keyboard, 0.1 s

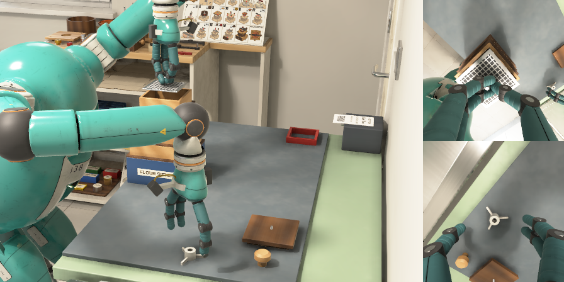R -35 623 1039, 0 100 0, -50 0 86, 98, tips 0 -58 146, 12 58 146, -12 57 147. L -101 421 1423, 2 100 -4, 50 -4 -86, 0, tips 0 4 143, 12 -5 145, -12 -5 145. Base. Camera 688, 0 38 93, 100 -1 0

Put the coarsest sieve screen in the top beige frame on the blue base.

R> x16 thumb 0 2 0 index 0 -4 0 middle 0 -4 0 L> f1 k1 l1
